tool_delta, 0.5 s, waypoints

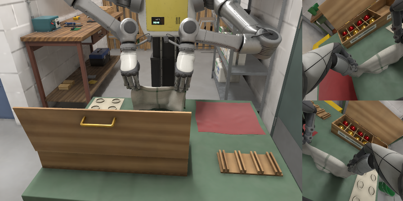R -75 408 901, 10 98 19, -11 21 -97, 0, tips 17 43 135, 26 53 135, 7 53 136, -11 52 132. L 101 410 879, -5 98 21, 11 -20 97, 0, tips 17 -41 135, 26 -52 135, 8 -55 137, -11 -52 132. Base. Camera 539, -1 47 88, 100 3 0

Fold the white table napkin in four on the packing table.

R498547517499500500501t506544474i492476487m498485492r500501500 L498454517500500500500t506456475i492524487m497516491 B500500500
